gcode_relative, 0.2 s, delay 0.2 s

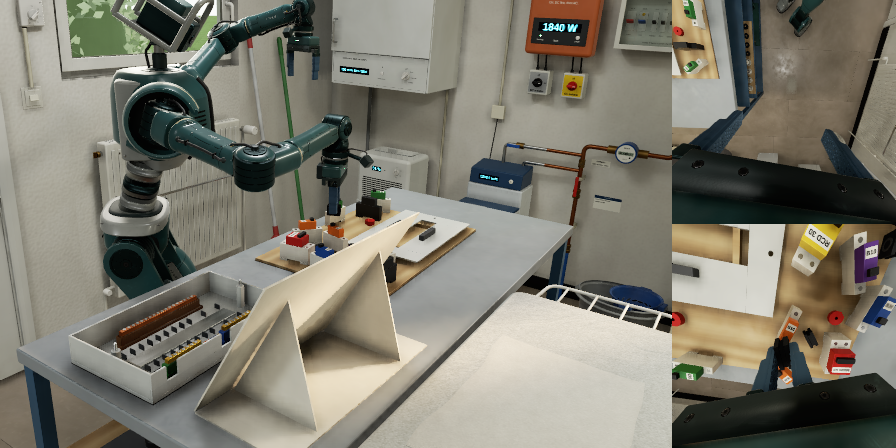R 467 -242 123, 0 0 -100, -33 -94 0, 17. L 447 343 392, 0 0 -100, -57 82 0, 110. Base. Camera 210 -1740 624, 16 93 -34, 99 -16 4

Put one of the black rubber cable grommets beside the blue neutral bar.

T1 G91 G1 X-19.6 Y-41.9 Z-0.4 A-0.2 B-0.1 C7.1 S8.3
